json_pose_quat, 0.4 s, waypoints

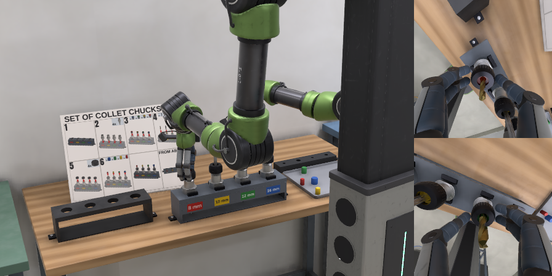R 483 -10 968, 1 -1 -100, 34 -94 1, 44, tips 0 -31 145, 12 30 147, -12 30 147. L 510 169 968, -1 0 -100, 71 -71 -1, 44, tips 0 31 145, 12 -30 147, -12 -30 147. Base. Camera -957 954 1690, 81 -47 -35, -51 -86 -3
{"right": {"position": [0.483, -0.010, 0.968], "rotation": [0.005, 0.985, 0.173, 0.002], "gripper": 0.044, "thumb": [0.000, -0.031, 0.145], "index": [0.012, 0.030, 0.147], "middle": [-0.012, 0.030, 0.147]}, "left": {"position": [0.510, 0.169, 0.968], "rotation": [0.004, -0.924, -0.382, 0.006], "gripper": 0.044, "thumb": [0.000, 0.031, 0.145], "index": [0.012, -0.030, 0.147], "middle": [-0.012, -0.030, 0.147]}, "base": [0.000, 0.000, 0.000]}

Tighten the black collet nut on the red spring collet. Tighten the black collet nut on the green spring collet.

{"right": {"position": [0.483, -0.010, 0.969], "rotation": [0.002, 0.914, 0.405, -0.003], "thumb": [0.000, -0.030, 0.145]}, "left": {"position": [0.511, 0.168, 0.968], "rotation": [-0.002, -0.808, -0.589, 0.000], "gripper": 0.045, "thumb": [0.000, 0.032, 0.145]}}
